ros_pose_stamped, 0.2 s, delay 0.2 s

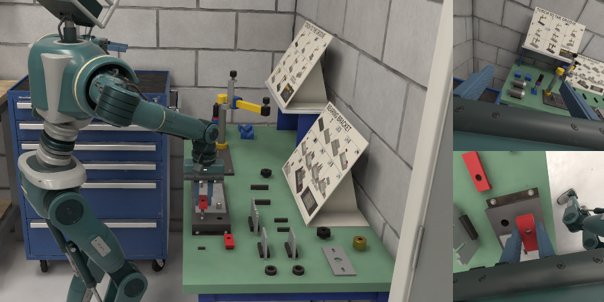R 219 -469 82, 0 0 -100, -86 51 0, 24. L 386 400 357, 87 -48 -12, -47 -88 8, 110. Base. Camera -507 -1571 750, 55 75 -36, 82 -58 4
right_pose: {position: {x: 0.2189, y: -0.4693, z: 0.0821}, orientation: {x: 0.494, y: -0.870, z: 0.000, w: 0.001}}
right_gripper: {position: 0.0236}
left_pose: {position: {x: 0.3862, y: 0.3996, z: 0.3574}, orientation: {x: 0.733, y: -0.157, z: 0.634, w: 0.191}}
left_gripper: {position: 0.1100}
base: {forward: 0.0000, left: 0.0000, turn_left: 0.000}

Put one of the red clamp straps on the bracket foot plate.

right_pose: {position: {x: 0.2186, y: -0.4694, z: 0.0716}, orientation: {x: 0.494, y: -0.870, z: 0.000, w: 0.001}}
right_gripper: {position: 0.0000}
left_pose: {position: {x: 0.3862, y: 0.3997, z: 0.3573}, orientation: {x: 0.733, y: -0.157, z: 0.634, w: 0.191}}
